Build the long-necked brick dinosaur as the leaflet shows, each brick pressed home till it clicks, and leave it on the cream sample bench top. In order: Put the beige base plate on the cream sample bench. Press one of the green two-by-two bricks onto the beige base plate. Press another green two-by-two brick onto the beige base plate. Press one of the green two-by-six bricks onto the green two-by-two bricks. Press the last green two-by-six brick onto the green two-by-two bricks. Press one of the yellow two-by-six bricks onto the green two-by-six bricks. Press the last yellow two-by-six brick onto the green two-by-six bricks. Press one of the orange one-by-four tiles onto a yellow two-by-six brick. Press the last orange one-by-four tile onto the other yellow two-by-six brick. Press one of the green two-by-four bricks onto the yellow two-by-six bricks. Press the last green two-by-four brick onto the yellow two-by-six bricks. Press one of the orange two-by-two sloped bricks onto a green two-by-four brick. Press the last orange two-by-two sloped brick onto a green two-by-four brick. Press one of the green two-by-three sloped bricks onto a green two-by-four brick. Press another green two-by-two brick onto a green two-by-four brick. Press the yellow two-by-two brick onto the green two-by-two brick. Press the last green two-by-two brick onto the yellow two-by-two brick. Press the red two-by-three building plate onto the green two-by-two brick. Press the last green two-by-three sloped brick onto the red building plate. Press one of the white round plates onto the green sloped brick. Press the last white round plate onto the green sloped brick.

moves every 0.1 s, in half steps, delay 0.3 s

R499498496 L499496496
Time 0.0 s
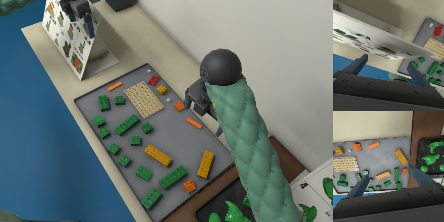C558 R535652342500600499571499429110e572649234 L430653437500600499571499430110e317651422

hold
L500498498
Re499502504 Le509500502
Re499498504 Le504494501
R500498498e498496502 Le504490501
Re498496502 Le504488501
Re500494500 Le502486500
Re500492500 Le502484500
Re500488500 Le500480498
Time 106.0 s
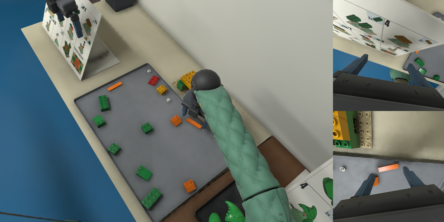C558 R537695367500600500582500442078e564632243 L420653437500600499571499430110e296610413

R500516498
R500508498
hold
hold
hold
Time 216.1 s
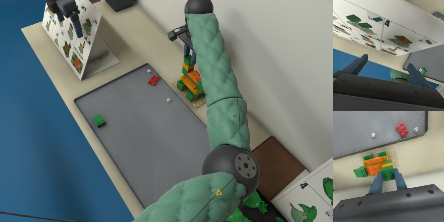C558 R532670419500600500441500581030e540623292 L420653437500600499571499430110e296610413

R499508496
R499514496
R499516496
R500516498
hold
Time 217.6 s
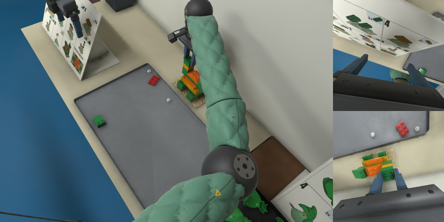C558 R532672419500600500441500581030e540623292 L420653437500600499571499430110e296610413

hold
hold
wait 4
R499472496
R495448497500498500500
R475442497500490500500
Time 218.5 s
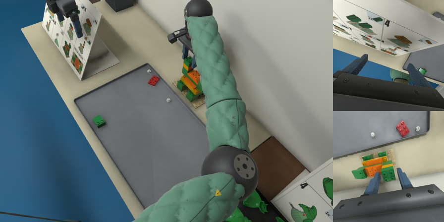C558 R532672419500600500441500581046e540624292 L420653437500600499571499430110e296610413

R450460493500482500500
R433496493500476500500
R429530493500476502500
R422552495500478502500
R422554495500478500500
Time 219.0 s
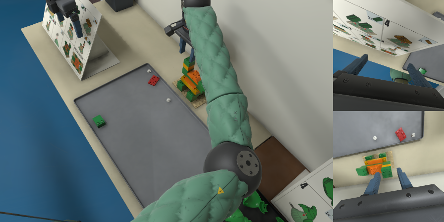C558 R527663418500600500436500577046e541620292 L420653437500600499571499430110e296610413

R424554494500478500500
R426554494500476500500
R436566494500476500500e465546519
R450572495500478500500
R469568496500482502500
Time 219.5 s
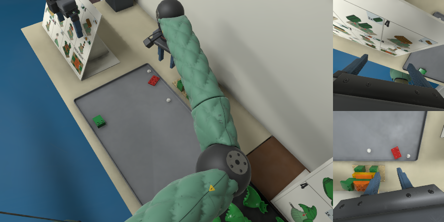C558 R508675418500600500422500563046e537626294 L420653437500600499571499430110e296610413

R485556497502486502500
R495536497
R499520496500498500500
hold
R500498498
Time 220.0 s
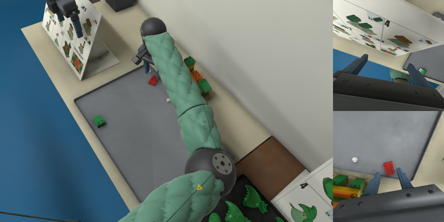C558 R497692417500600500412500548046e533636295 L420653437500600499571499430110e296610413

hold
hold
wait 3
R500512498
R502526498
R501532496
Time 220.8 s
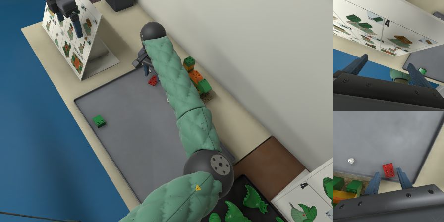C558 R497695417500600500412500547046e532637295 L420653437500600499571499430110e296610413

R501524496
R499518496
R500508498
hold
hold
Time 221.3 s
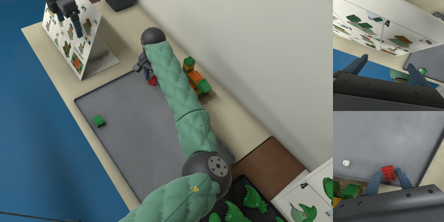C558 R497701417500600500412500547046e531640295 L420653437500600499571499430110e296610413

hold
R499498496500500500460
R499498496500500500460
R500496498500500500460
R502496498502500500460
hold
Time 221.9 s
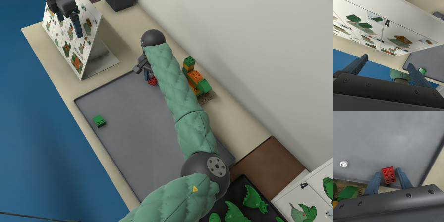C558 R497702417500600500412500547046e531640295 L420653437500600499571499430110e296610413

hold
hold
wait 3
R500474498500498500500
R500450498500492500500
R504430497500480500500
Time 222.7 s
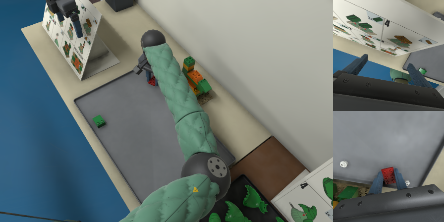C558 R497702417500600501412500547030e531640295 L420653437500600499571499430110e296610413

R509424494500468500500
R520420496500460500500
R530426498500458500500
R543432500498458500500
R553438500500460500500
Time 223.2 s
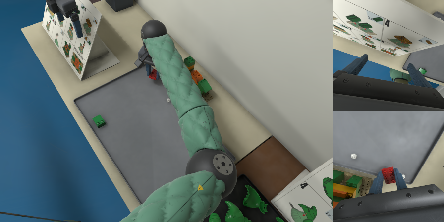C558 R498690417500600501406500535030e534634295 L420653437500600499571499430110e296610413

R559438501500460500500
R559442499500460500500
R557440501500458500500
R557442501500460500500
R559442499500458500500
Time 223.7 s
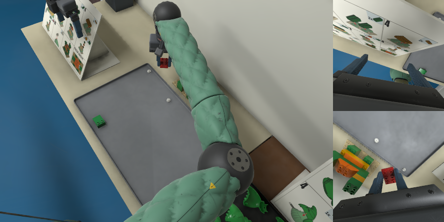C558 R509674418500600500400500499030e539622294 L420653437500600499571499430110e296610413

R559448499500458500500
R561470498500458500500
R555496498500460500500
R534520497502470500500
R514528499502480500500
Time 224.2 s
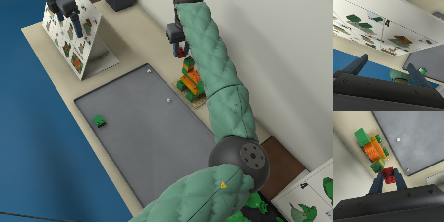C558 R526659419500600500409499459030e542611292 L420653437500600499571499430110e296610413

R502526498500490500500
R500516498500496500500
hold
hold
R499496496
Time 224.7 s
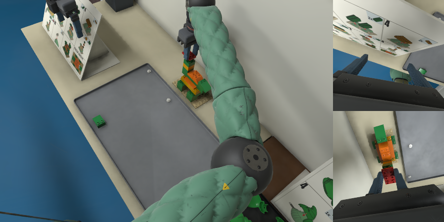C558 R532664419499600500419499442030e543613292 L420653437500600499571499430110e296610413

hold
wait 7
R499500496
R499504496
R499506496
R501504496
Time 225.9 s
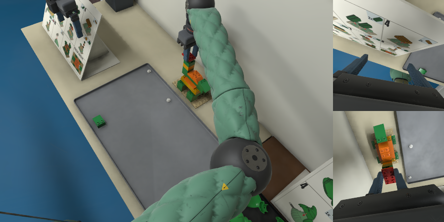C558 R532666419499600500419499442030e543613292 L420653437500600499571499430110e296610413

R501502496
R500504498
R500508498
R499512496
R499514496
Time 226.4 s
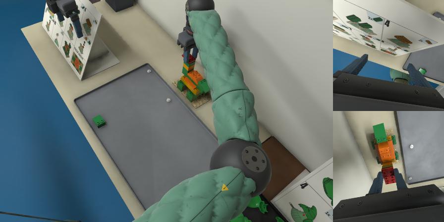C558 R532667419499600500419499441030e543614291 L420653437500600499571499430110e296610413

R500516498
hold
R499510496
R499504496
R499498496
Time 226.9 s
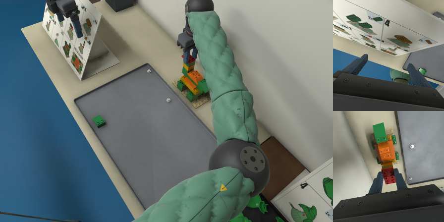C558 R532668419500600500419500442030e542614292 L420653437500600499571499430110e296610413

hold
hold
hold
R499498496500498500514
R499498496500498500510
hold
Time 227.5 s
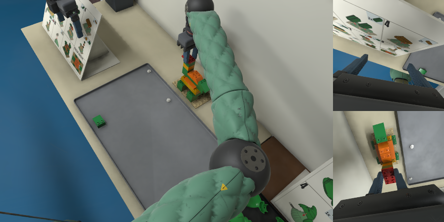C558 R532668419500600500419500442030e542614291 L420653437500600499571499430110e296610413

R500496498
Re483512516
hold
hold
hold
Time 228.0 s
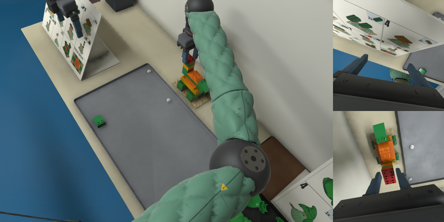C558 R532668419500600500419500441040e542614291 L420653437500600499571499430110e296610413

R499472496500500500497
R492452491
R464460474
R432488456
R418512445500502500500
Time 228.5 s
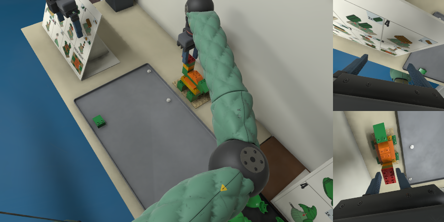C558 R532667419500600500419499441038e542615292 L420653437500600499571499430110e296610413

R411524442
R412532444
R409532442
R409532442
R411532440
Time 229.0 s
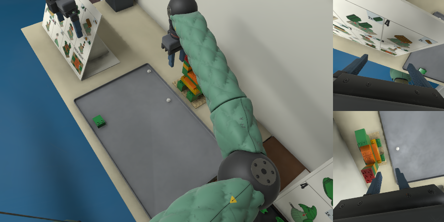C558 R516665409500600500419500441037e547616285 L420652437500600499571499430110e296610413

R411530440
R409530440e489544498
R409528440
R409528440
R411528442
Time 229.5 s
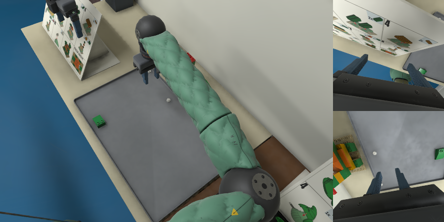C558 R494674395500600500419500442037e549624281 L420653437500600499571499430110e296610413

R409530442
R412528444
R411528442
R411530442
R418532445
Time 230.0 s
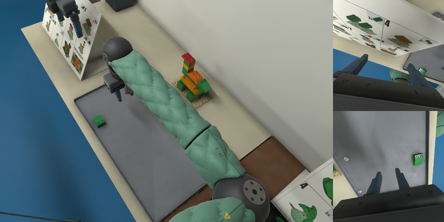C558 R470682381500600500419500442037e546632280 L420653437500600499571499430110e296610413

R439534459
R464536474
R485530487
R497518494
hold
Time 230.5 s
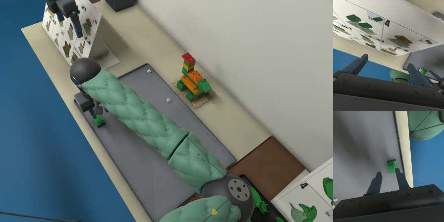C558 R450690368500600500419500441037e542641282 L420653437500600499571499430110e296610413

hold
hold
hold
hold
hold
hold
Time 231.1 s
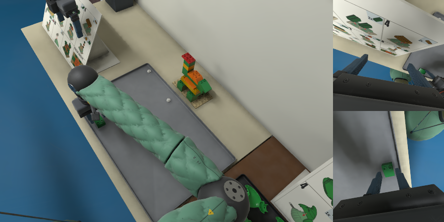C558 R448695366500600500419500441037e541643282 L420653437500600499571499430110e296610413

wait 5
R500510498500502500500
R502522498
R501528496
R502520498
R500512498
R500506498
hold
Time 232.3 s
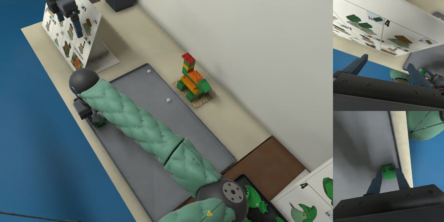C558 R448699366500600499418499442037e540645281 L420653437500600499571499430110e296610413

hold
hold
R500498498502500500462
hold
hold
hold
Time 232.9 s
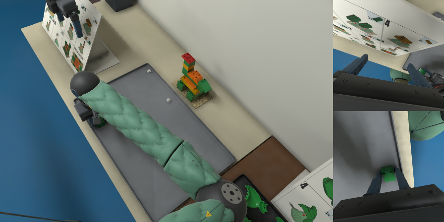C558 R448701366500600499418500442037e540646280 L420653437500600499571499430110e296610413

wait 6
R502474500
R509450502
R530432517
R553434532
R574444547
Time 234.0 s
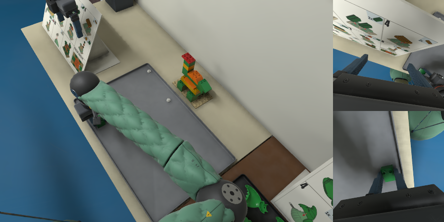C558 R448700367500600500418500442030e540646281 L420653437500600499571499430110e296610413

R586456553
R588462554
R586460555
R586458555
R586460553500498500500
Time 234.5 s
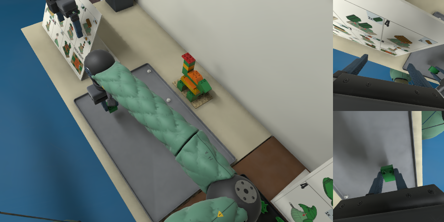C558 R462686376500600500418500442030e545635280 L420653437500600499571499430110e296610413

R590462554
R588462554
R590460554e493478518
R588460552
R590458554
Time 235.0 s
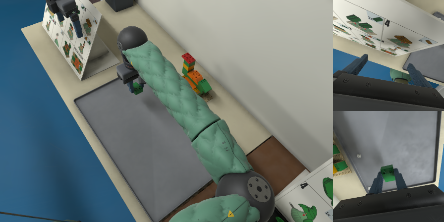C558 R485676390499600499419499441030e548626281 L420653437500600499571499430110e296610413

R588460554
R588462552
R590460554
R588460554
R585464551
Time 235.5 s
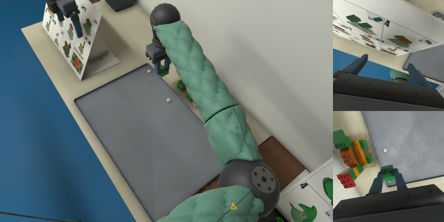C558 R508667405499600499419499441030e547619284 L420653437500600499571499430110e296610413

R562486537
R539508521
R516518509
R504514501
R498506498
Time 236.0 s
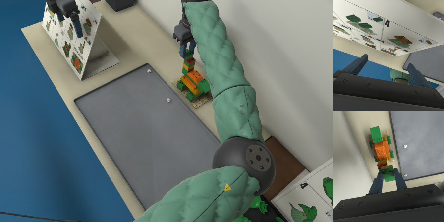C558 R529659418499600499419499442030e543611292 L420653437500600499571499430110e296610413

hold
hold
hold
hold
hold
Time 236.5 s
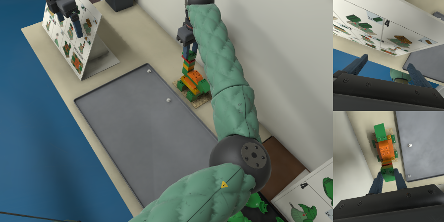C558 R531663420500600500419500441030e542612292 L420653437500600499571499430110e296610413

hold
hold
hold
R499494496
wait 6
R501500496
R501504496
R502506498
R502504498
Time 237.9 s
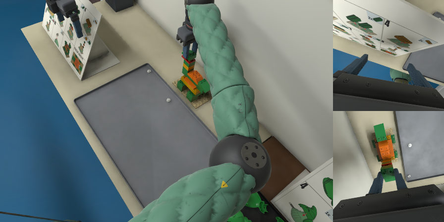C558 R531663420500600500419500441030e542612292 L420653437500600499571499430110e296610413

R499502496
R499504496
R499510496
R499518496
R499522496
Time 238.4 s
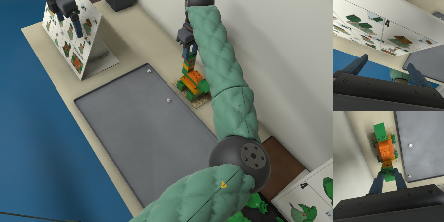C558 R531664420500600500419500442030e542613292 L420653437500600499571499430110e296610413

R501524496
hold
R501518496
R501510496
R501502496
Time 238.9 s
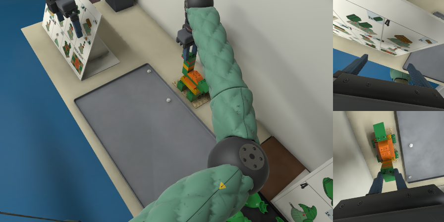C558 R531665420500600500419500441030e542613293 L420652437500600499571499430110e296610413

R501500496
hold
hold
R499500496500500500515
R499500496500500500510
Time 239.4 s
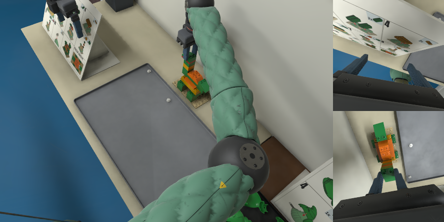C558 R531665420499600500419499441030e542613293 L420653437500600499571499430110e296610413

hold
hold
hold
hold
R501472496
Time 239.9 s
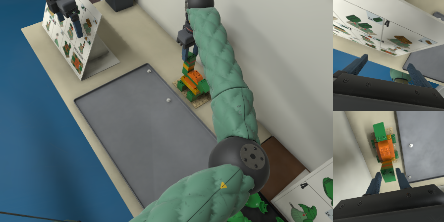C558 R531666420499600500419499441040e542613292 L420653437500600499571499430110e296610413

R501446496500498500500
R499416496500490500500
R494408489500482500500
R480446469502478500500
R465502448500476500500e516522477
R459550437500476500500e519548470
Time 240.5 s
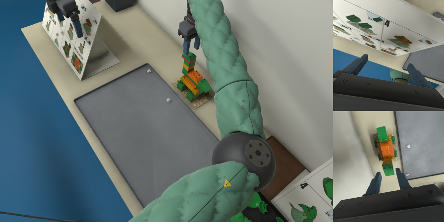C558 R531652419500600500423500436040e543606292 L420653437500600499571499430110e296610413

R457568437500476500500e516556468
R457580437500478500500
R458578439498478502500
R460580443498476502500
R465584448500476500500
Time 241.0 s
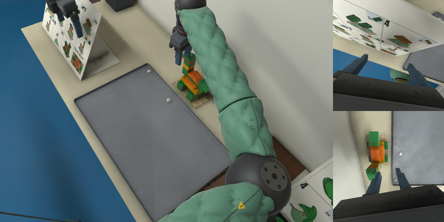C558 R521662406501600500438501422040e550614281 L420653437500600499571499430110e296610413

R474590462500478500500
R483594475500478500500
R491582485500480500500
R497558494500486500500
R499536496
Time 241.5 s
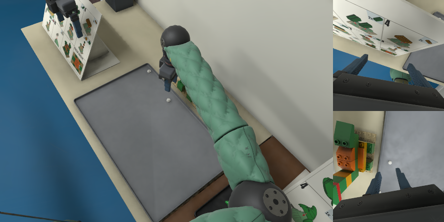C558 R514682395500600500453500412040e553624274 L420652437500600499571499430110e296610413

R500516498
R502504498
hold
R499498496
hold
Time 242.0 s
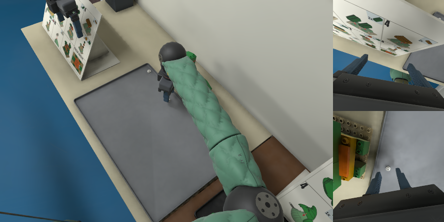C558 R513694394500600500460500408040e552630273 L420653437500600499571499430110e296610413

R500496498500500500490
hold
hold
hold
hold
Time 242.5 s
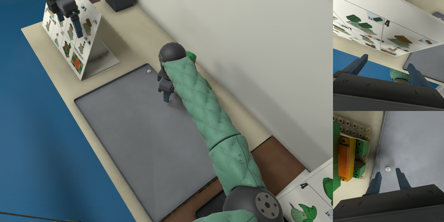C558 R513695394500600500460500408031e551630273 L420653437500600499571499430110e296610413

hold
R500512498
R500526498
R499532496
R499526496
R500516498
R502508498
R502502498
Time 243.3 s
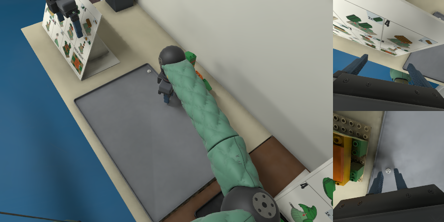C558 R513699394500600500460500408030e551633273 L420653437500600499571499430110e296610413

hold
hold
hold
R500496498500500502470
hold
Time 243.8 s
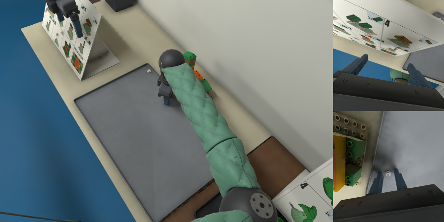C558 R513702394500600500460500408030e550634273 L420653437500600499571499430110e296610413

hold
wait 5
R499476496500492500500
R502452498500484500500
R507426503502476500500
R510414510500468500500
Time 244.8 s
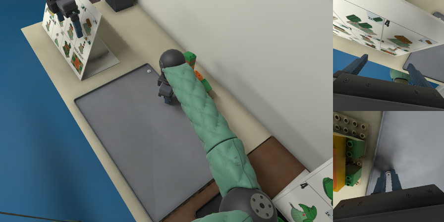C558 R513702395499600500460499408015e550634273 L420653437500600499571499430110e296610413

R516410519500464500500
R524410528500464500500
R531416533500464500500
R534418536500464500500
R534422536500464500500
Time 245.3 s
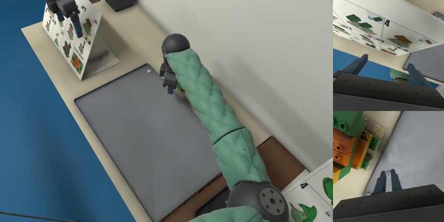C558 R515685397500600500482500402015e552624275 L420652437500600499571499430110e296610413

R534420536502464500500
R536420536502464498500
R536418536502464498500
R534420538500464500500
R536430536500464500500
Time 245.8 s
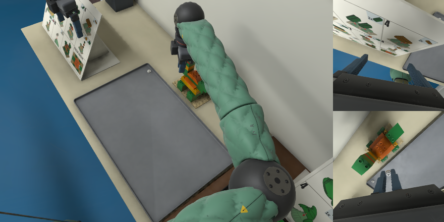C558 R523665407499600500514500401015e551611281 L420653437500600499571499430110e296610413

R533472532500462500500
R527520525500464500500
R515548513502472500500
R505546505502480498500
R502532498
